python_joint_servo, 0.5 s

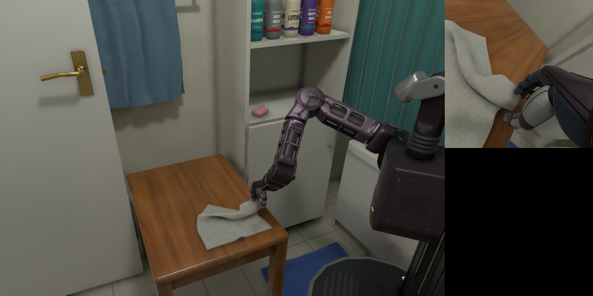R joints 113 11 -131 112 -108 76 -37, 476 -50 563, 0 1 -100, 77 -64 -1, 35, tips 12 16 104, 18 63 105, 4 64 105, -10 63 102, -23 65 91. Torso joints 295. Camera 239 829 1299, 34 -80 -49, -92 -38 -2
arm.servo_j([1.970, 0.191, -2.287, 1.959, -1.882, 1.326, -0.652])
arm.gripper.move(0.035)
arm.move_thumb(0.012, 0.016, 0.104)
arm.move_index(0.018, 0.063, 0.105)
arm.move_middle(0.004, 0.064, 0.105)
arm.move_ring(-0.010, 0.063, 0.102)
arm.move_little(-0.023, 0.065, 0.091)
torso.move(0.295)

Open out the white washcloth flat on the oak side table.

arm.servo_j([1.976, 0.356, -2.264, 1.806, -1.762, 1.187, -1.013])
arm.gripper.move(0.033)
arm.move_index(0.018, 0.064, 0.105)
arm.move_middle(0.004, 0.061, 0.104)
arm.move_little(-0.023, 0.065, 0.092)
